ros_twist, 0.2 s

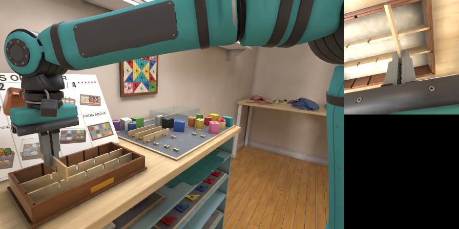R 724 70 936, 0 0 -100, 37 93 0, 3. Camera 365 355 1136, 27 -94 -22, -96 -28 4

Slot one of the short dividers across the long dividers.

twist: {linear: {x: -0.002, y: 0.004, z: -0.035}, angular: {x: 0.00, y: 0.00, z: 0.00}}
gripper: {position: 0.000}
